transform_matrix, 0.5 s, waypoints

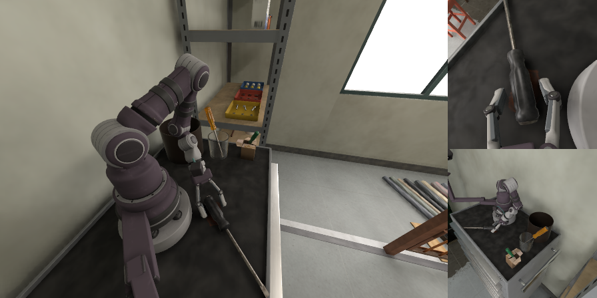R 134 -54 982, 2 -67 -74, -100 -4 0, 49. Camera 44 -266 1360, 40 68 -61, 86 -51 0
matrix: 0.026 -0.999 0.024 0.134 -0.739 -0.036 -0.673 -0.054 0.673 0.000 -0.740 0.982; gripper: 0.049

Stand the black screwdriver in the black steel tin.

matrix: 0.030 -0.999 0.036 0.134 -0.738 -0.047 -0.674 -0.054 0.675 -0.007 -0.738 0.982; gripper: 0.009
